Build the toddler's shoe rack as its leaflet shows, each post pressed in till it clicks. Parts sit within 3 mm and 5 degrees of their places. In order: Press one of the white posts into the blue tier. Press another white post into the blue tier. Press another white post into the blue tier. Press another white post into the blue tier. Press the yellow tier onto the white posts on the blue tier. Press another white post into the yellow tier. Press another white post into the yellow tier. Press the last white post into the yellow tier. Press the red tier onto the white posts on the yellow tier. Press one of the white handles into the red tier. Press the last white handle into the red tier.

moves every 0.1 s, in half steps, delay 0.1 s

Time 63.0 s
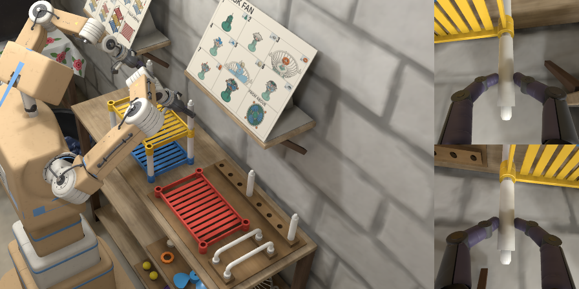C543 R491818632549573547429502570016t500483645i500516645e457755549 L446819693562572532450504586016t500516644i500483646e352757691

R500510496 L498508496
R500514496 L498514496t500472485i500543471
R500514498 L500516496
R498510498 L500512498
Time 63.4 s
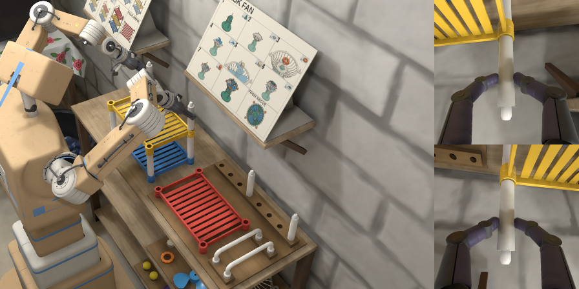C543 R491820632549573548429502570016t500483645i500516645e458756549 L446821693562571532450504586016t500516644i500483646e353758691

hold
R498504496498500502500 L498504498
R498498496 L498498496
R498492496 L498492496
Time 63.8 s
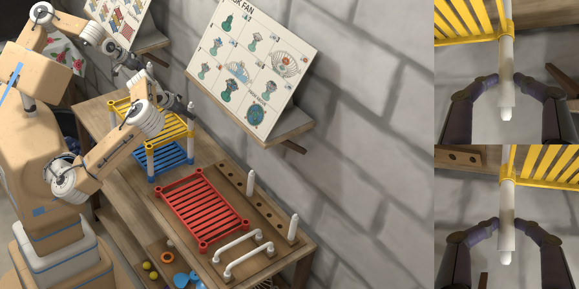C543 R491820632549573548429502570016t500483645i500516645e458757550 L446821693562571533450505586016t500516644i500483646e353759692

R497488494 L496488497
R497488494 L496488497
hold
hold
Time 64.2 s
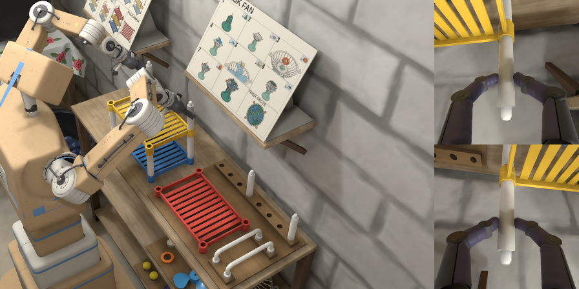C543 R491819632548574547429502570016t500483645i500516645e457756549 L446820693562572532450504586016t500516644i500483646e352758691

hold
R500502498t500515493i500476489 L500502496t500485494i500525489
R500506498t500499500i500499500 L500506496t500501500i500501500
R498504498t500498500i500502500 Lt500502500i500498500
Rt500497500i500504500 L498498496t500503500i500496500
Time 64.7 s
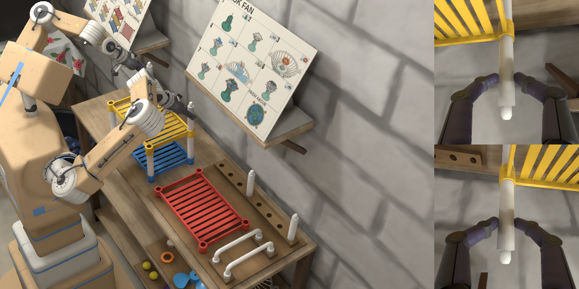C543 R491820632548574547429502570019t500481645i500517646e458756549 L446821693562572532450504586019t500518645i500482646e353758691

R498496496t500492500i500509500 L496496497t500508500i500491500
R495492495t500490501i500510501 L494492497t500510500i500491500
R486478488t500494501i500507501 L483476490t500507501i500494500
R476468481 L473466479
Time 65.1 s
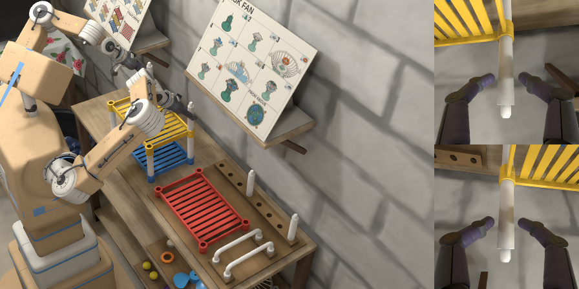C543 R491819632548574547429502570037t500472646i500526646e457756549 L445820692562572532450504586037t500527645i500474646e352758692

R468476468 L476482454500498502500e502476482
R466500456e499486476 L490512433e531480470
R472534451500502500500 L506540419500498504500
R478560450 L512554414
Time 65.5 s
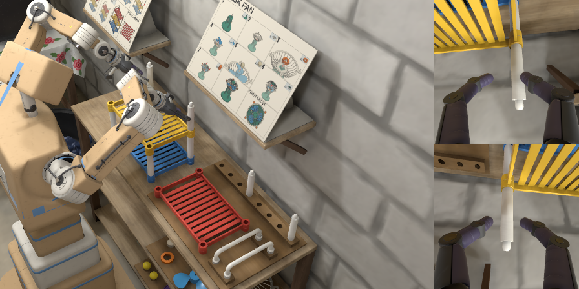C543 R484817625549573547429502570039t500472646i500527647e457752544 L442820682561572533449504586039t500528646i500473646e353754688

R483560460498502500500 L511552422500498502500
R487542473498502500500 L507538439
R490522487 L502520466500500502500
L499504488
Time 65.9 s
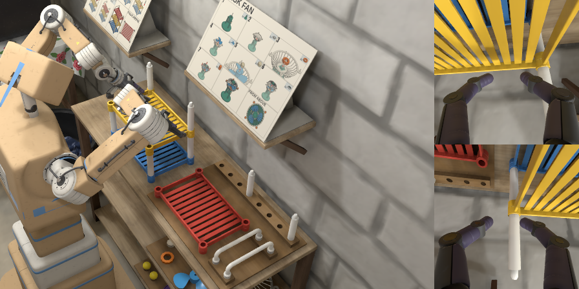C543 R481829617550573546430502571039t500472646i500527647e460755543 L444830667559573534448502585039t500528646i500472646e366754680

hold
hold
hold
R498498498
B500499500
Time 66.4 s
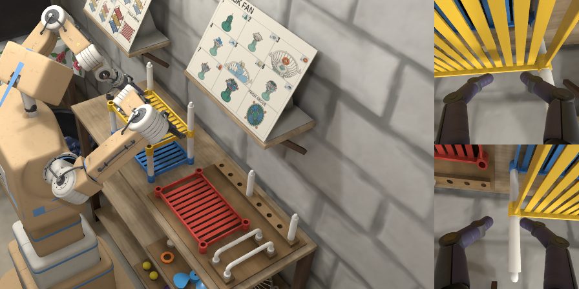C543 R481829617550574546430503571039t500472646i500527647e460756543 L444830667559573534448502585039t500528646i500472646e367755679

B500493500
B500484500
B501476501
B501469501
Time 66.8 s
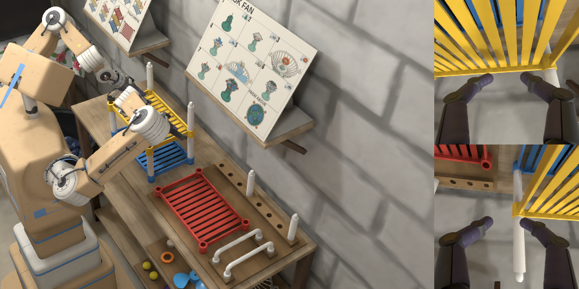C543 R483829614550574546430503571039t500472646i500527647e462756540 L446830663559573534448503585039t500528646i500472646e369755676

B501460500
B501453500
B501448500
B501442501
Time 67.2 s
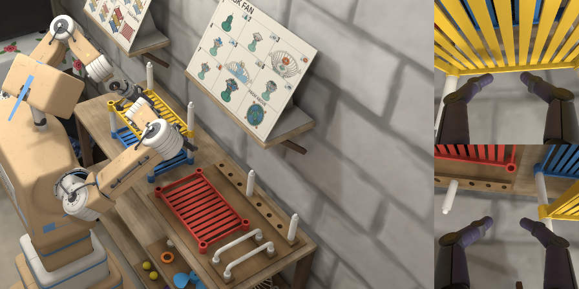C543 R494829599549574546430503571039t500472646i500527647e472756527 L457830649559573534448502585039t500528646i500472646e379755662

B502437501
B502434500
B502430500
B502429501
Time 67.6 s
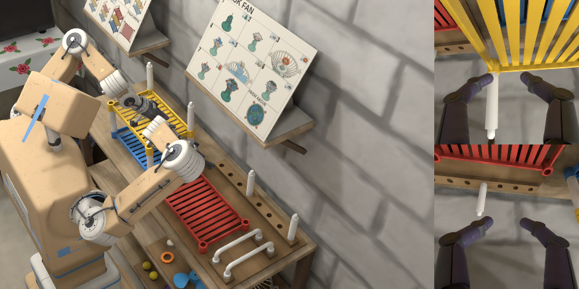C543 R510829577549574546430503571039t500472646i500527647e487756505 L473830627559573534448502585039t500528646i500472646e394755641

B502429501
B501430500
B501429500
B502432501
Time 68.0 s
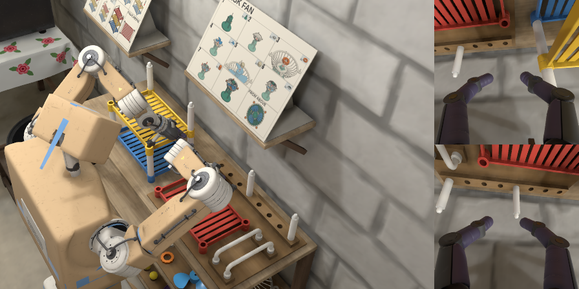C543 R530829549549574546430503571039t500472646i500527647e509756475 L492830599559573534448502585039t500528646i500472646e416755610

B502435501
B501441500
B501445500
B501453501
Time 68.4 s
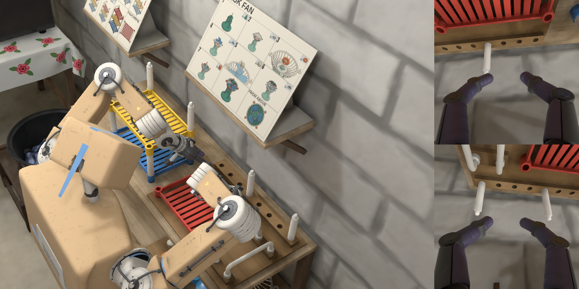C543 R544829530549574546429502571039t500472646i500527647e522756458 L506830579559573534447502585039t500528646i500472646e427755593

B501459501
B501465500
B501474500
B500481500
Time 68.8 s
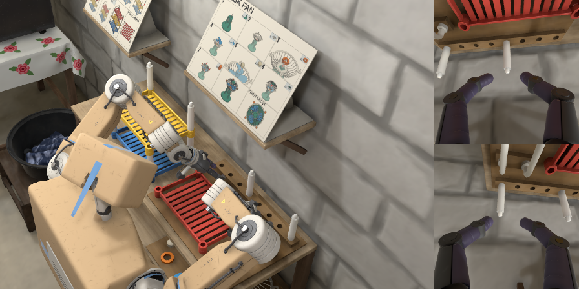C543 R553829517549574547429502571039t500472646i500527647e532756444 L516830566559573535447502585039t500528646i500472646e438755579

B500490500
hold
hold
hold
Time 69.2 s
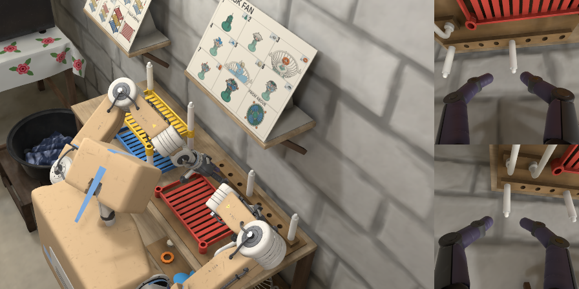C543 R555829514549574547429502571039t500472646i500527647e535756439 L518830563559573535447502585039t500528646i500472646e441755575

hold
hold
R513514510t500502499i500496499 L514512512t500497500i500503500
R529532525t500507499i500490498 L532530530t500492498i500511497
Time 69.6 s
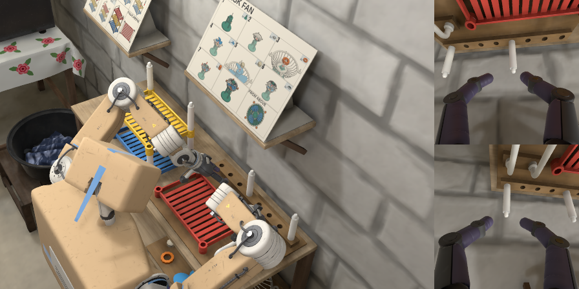C543 R556829514549574547429502571039t500472646i500527647e535756439 L518830563559573534447502585039t500528646i500472646e441755574

R545548539t500503499i500496499 L548546545t500496499i500505499
R554552546t500499501i500502501 L556552550t500502501i500498501
R558556545 L559558551t500504501
R554554544502502500500 L556556548502502498500e529554507
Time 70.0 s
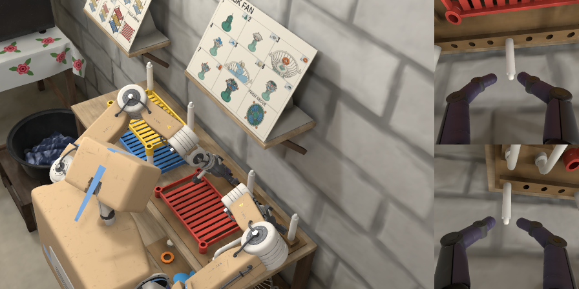C543 R566840523549574546429503571032t500475646i500523646e539765445 L529841573558574534447502585032t500525646i500477646e446764578

R545546539 L547548541e525546503
R534532528502500498500 L534534528e516536502
R518516514 L518518516
R504504503
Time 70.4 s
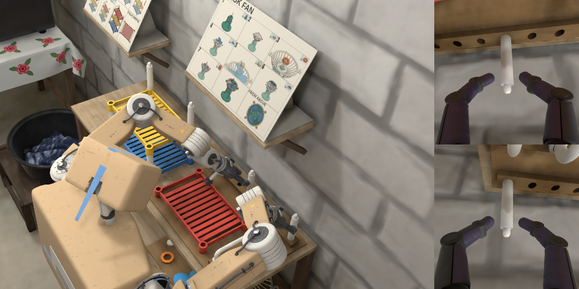C543 R575850531549574545430503572035t500473646i500525647e540774451 L539851581559573534448502585036t500527646i500474647e451773579

hold
hold
hold
hold
R511514509 L513514505500502500500
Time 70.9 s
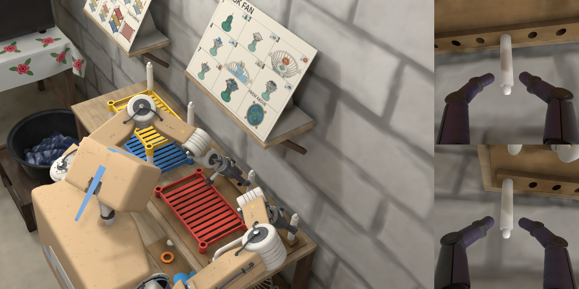C543 R576850531550574546430503571035t500473646i500525647e540775452 L539851581559573534448502585036t500527646i500474647e451774579

R522530519 L527530511
R529538523 L532540516
R524532519500500500500 L526534515
R513518510 L513518507
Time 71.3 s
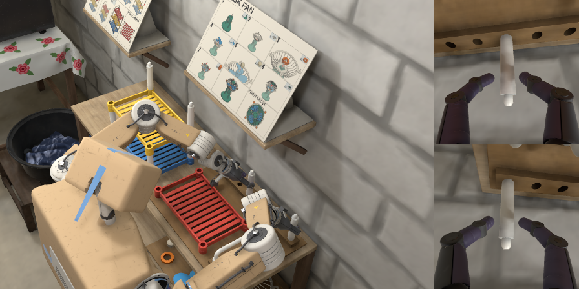C543 R580856535549574546430503571035t500473646i500525647e540780455 L544857584559573534449502586036t500527646i500474647e454779578

hold
hold
R498496496
Rt500506500i500494500 Lt500495500i500506500
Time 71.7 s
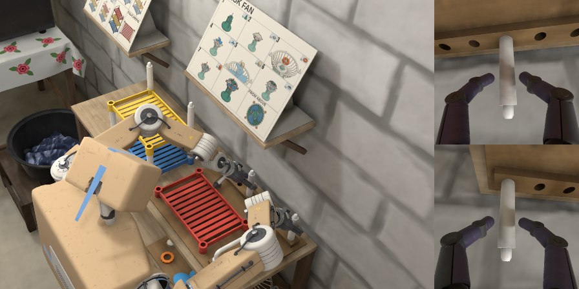C543 R582858536549574546430502571035t500473646i500525647e539783456 L546860585559573534449502586036t500527646i500474647e456781577

R498500498t500512500i500488500 L500500498t500488500i500512500
R500504500t500513500i500488500e493502511 L500500498500498500500i500512500
Rt500505499i500493498e495504509 Lt500497499i500506498
Rt500514493i500477489 Lt500489495i500520491
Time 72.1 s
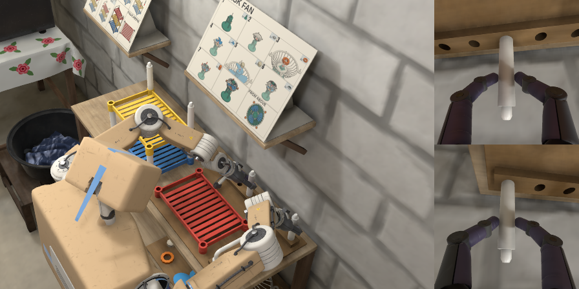C543 R582859536549574546430502571020t500482647i500519647e539782457 L546860585559573534448502586020t500518646i500481647e456782577

Rt500525486i500462477 Lt500477488i500535480
Rt500530482i500458472 Lt500469483i500542473
Rt500530483i500457472
R498494496 L496494498i500542473
